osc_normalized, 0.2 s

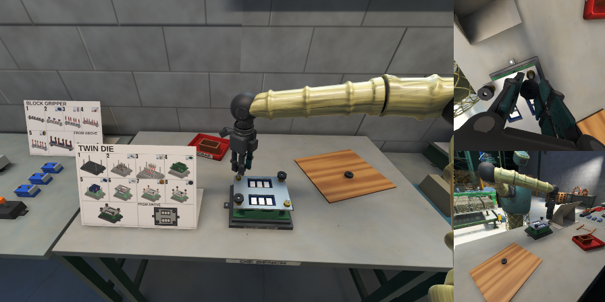R 668 -63 174, -1 0 -100, 76 -65 0, 31. Base. Camera 137 -2 659, 79 -1 -62, -1 -100 0

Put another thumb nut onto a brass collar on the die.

[0.026, 0.036, -0.052, 0.000, 0.000, 0.000, 0.65, 0.000, 0.000, 0.000]
